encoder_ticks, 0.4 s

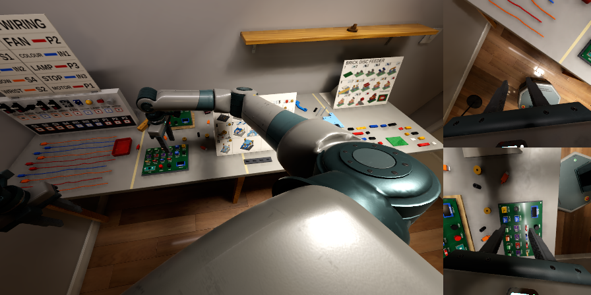R joints 68 20 -75 90 69 -96 13, 626 -65 109, 0 0 -100, -79 61 0, 64. L joints 98 61 -119 118 -97 69 73, 504 355 127, 0 0 -100, 27 -96 0, 50. Torso joints 779. Base. Head -33 54. Camera 117 -39 694, 49 -32 -81, -55 -84 0
2818,2279,1194,3068,2830,953,2196,64,3168,2740,692,3391,940,2831,2880,50,779,0,0,2048,1672,2662

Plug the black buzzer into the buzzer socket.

2882,2125,1210,2886,2843,932,2168,90,3168,2739,692,3393,940,2831,2882,50,779,0,0,2048,1672,2662
